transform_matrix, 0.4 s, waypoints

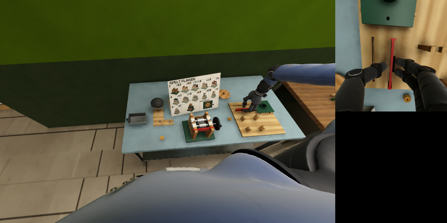R 567 -776 38, -2 0 -100, -99 12 2, 19, tips 0 -22 177, 15 20 178, -15 20 178. Base. Camera 124 -26 893, 53 -10 -84, -20 -98 -1
matrix: -0.119 -0.993 -0.018 0.567 -0.993 0.119 0.001 -0.776 0.001 0.018 -1.000 0.038; gripper: 0.019; thumb: 0.000 -0.022 0.177; index: 0.015 0.020 0.178; middle: -0.015 0.020 0.178
base: 0.000 0.000 0.000

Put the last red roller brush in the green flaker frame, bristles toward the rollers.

matrix: -0.120 -0.993 -0.018 0.567 -0.993 0.120 0.001 -0.776 0.001 0.018 -1.000 0.039; gripper: 0.008; thumb: 0.000 -0.016 0.177; index: 0.015 0.014 0.178; middle: -0.015 0.015 0.178
